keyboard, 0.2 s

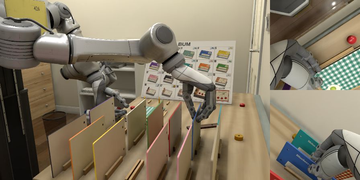R 166 245 647, 0 100 0, 96 0 -28, 0, tips 17 42 134, 24 57 136, 6 56 134, -11 54 132. L -54 305 899, 86 41 -30, 40 -91 -10, 11, tips 16 -37 134, 25 -64 136, 6 -64 136, -11 -64 131. Base. Camera 1198, -1 25 97, 100 4 0

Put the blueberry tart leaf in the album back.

R> d1 r23 w1 L> a3 r11 w1 k1 l4 z8 thumb -1 4 -1 index 0 -5 0 middle 0 -6 1 ring 0 -6 0
